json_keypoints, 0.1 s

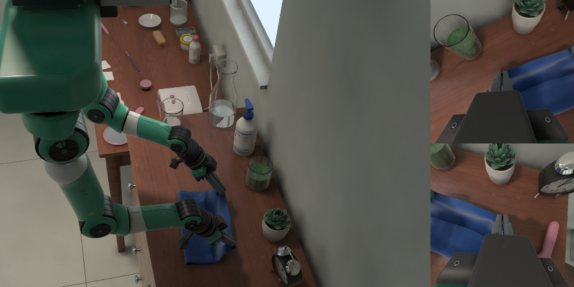R 400 -116 1014, 55 15 -82, 26 -97 0, 3. L 403 71 1013, 55 -16 -82, -28 -96 0, 3. Base. Camera 141 -1002 2420, 14 66 -74, 99 -14 7
{"right": {"points": [334.3, -133.2, 1112.4, 397.3, -104.7, 1013.7, 403.1, -126.8, 1013.6]}, "left": {"points": [337.1, 89.9, 1111.7, 399.3, 60.1, 1012.9, 405.8, 82.3, 1012.9]}, "base": [0.0, 0.0, 0.000]}

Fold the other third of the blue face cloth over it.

{"right": {"points": [272.4, -138.6, 1111.7, 348.6, -105.8, 1024.5, 354.2, -125.0, 1024.5]}, "left": {"points": [275.0, 97.6, 1111.7, 350.6, 62.5, 1024.7, 357.1, 82.9, 1024.7]}, "base": [-0.1, 0.1, 0.000]}
